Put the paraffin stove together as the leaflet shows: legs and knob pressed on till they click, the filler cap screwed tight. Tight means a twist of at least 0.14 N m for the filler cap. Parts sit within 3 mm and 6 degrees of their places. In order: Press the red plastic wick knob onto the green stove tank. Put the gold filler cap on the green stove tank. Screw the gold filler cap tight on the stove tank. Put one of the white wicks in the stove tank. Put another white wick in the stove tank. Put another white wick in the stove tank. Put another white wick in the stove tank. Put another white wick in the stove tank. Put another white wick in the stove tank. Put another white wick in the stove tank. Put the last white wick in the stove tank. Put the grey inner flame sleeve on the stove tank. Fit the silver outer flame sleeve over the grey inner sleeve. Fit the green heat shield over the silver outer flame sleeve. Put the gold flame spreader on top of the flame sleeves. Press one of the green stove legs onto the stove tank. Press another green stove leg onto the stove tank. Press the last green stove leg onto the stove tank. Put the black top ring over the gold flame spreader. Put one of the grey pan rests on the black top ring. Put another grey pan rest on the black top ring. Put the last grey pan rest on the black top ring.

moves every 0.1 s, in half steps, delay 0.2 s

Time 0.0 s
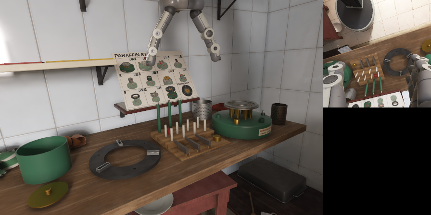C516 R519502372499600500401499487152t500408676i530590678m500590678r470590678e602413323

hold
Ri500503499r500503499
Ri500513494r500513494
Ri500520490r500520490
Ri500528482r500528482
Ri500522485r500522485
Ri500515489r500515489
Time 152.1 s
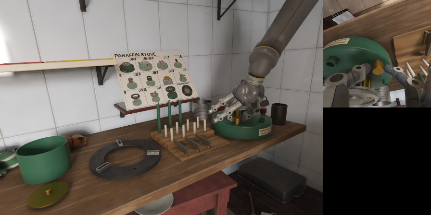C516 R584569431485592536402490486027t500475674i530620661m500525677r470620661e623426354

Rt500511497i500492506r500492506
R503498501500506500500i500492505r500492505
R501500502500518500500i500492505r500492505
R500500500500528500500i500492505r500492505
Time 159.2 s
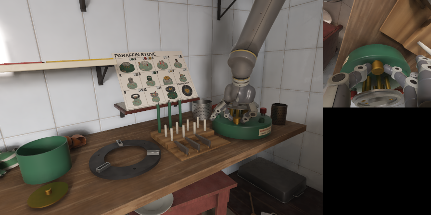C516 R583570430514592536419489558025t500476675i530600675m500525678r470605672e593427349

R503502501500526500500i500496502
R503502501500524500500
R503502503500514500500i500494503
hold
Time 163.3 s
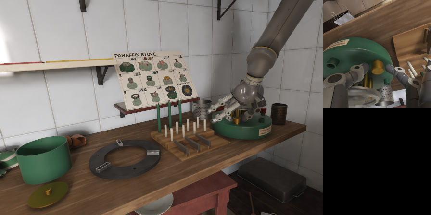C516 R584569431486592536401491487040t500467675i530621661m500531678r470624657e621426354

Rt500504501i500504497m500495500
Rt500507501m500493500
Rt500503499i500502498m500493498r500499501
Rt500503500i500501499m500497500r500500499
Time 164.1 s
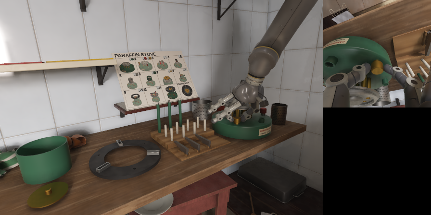C516 R584569431485592536402490486030t500473676i530624657m500527678r470624657e622426354

R497500499500522500500t500509497i500493506m500482495r500493506
R497500499500526500500t500512495m500479493
R500498500500526500500t500513496i500493506m500479493r500489509
R500500500500526500500i500492506m500481493r500493505
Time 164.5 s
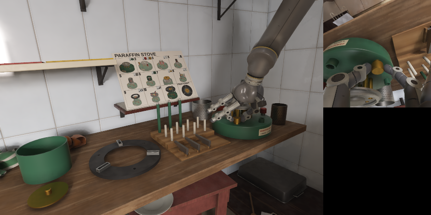C516 R583570431488592537401489494027t500474675i530623659m500525677r470623658e617426353

R500500500499526498500t500514496i500492506m500480493r500495503
R498498501499524498500t500513496i500492506m500479493r500497502
R498500501502524499500i500492505
R500500500502526499500
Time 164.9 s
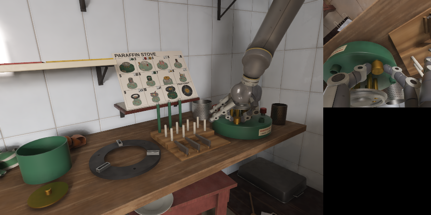C516 R583570431497592538402490517025t500475675i530612667m500524677r470606671e606425351

R498498501500526500500i500498501
R500500500500526500500i500496502
R500500500500524500500i500495503
R500500500499524498500
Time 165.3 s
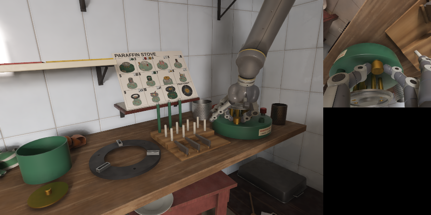C516 R583570431503592539406489533025t500475675i530605671m500524678r470605672e600426349

R500500500499526498500
R498500501500526500500
R499500503500526500500
R500500500500524500500
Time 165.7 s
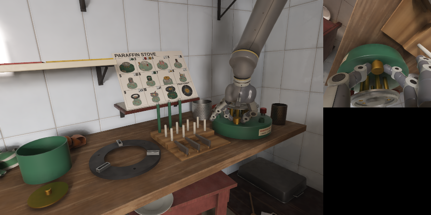C516 R583570431511592537414490551025t500476675i530601674m500524678r470605672e594427349

R500500500500524500500
R500500500500526500500
R500502500500524500500
hold
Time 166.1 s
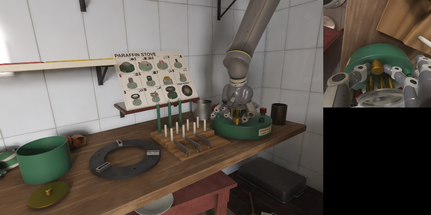C516 R583570431518592534426490566025t500476675i530600674m500524678r470606672e590428349

hold
Rt500509497m500485495r500502499
Rt500503499m500495499r500501500
Rt500499500m500501500
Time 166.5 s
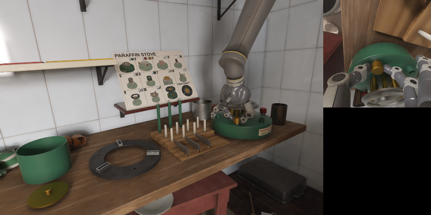C516 R582570431521592532433490573026t500475675i530600674m500525678r470606671e588429349

R502500499500502500500t500497500m500502500
Rt500496500m500503500
Rt500495500i500502499m500503500r500501499
Rt500494500i500512492m500504499r500508494
Ri500518488m500503500r500512492
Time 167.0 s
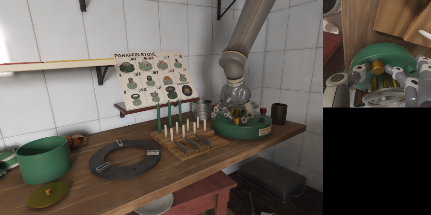C516 R583570431522592532434490574032t500473675i530601674m500528678r470605672e588429349

Ri500517488r500512492
Ri500513490r500516487
R500500500500496500500i500508493r500510492
R500500500500482500500r500508493
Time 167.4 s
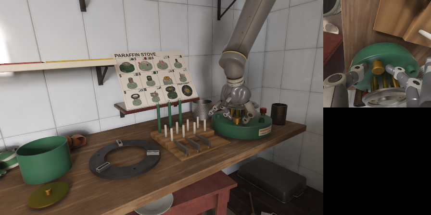C516 R583570431522592532434490574040t500468675i530619662m500531678r470615665e588429349

R502500499500470500500r500505496
R504498499500464500500r500503497
R502500499500464500500i500501499
R502500499500464500500
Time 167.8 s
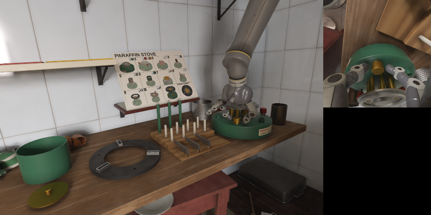C516 R583570431515592536420490560041t500468675i530624657m500531678r470624658e591428349

R502500499500464500500
R503498501501464502500t500499501
R502500499501464502500
R503500501500464500500
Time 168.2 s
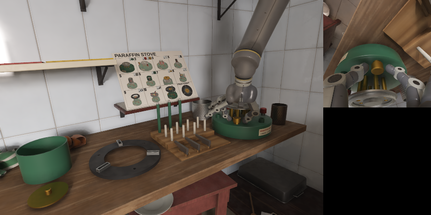C516 R583570431506592538408490539041t500468675i530625657m500531678r470624657e596426349

R502500499500464500500
R504500500499464503500
R504500500499464503500
R505500502501464502500
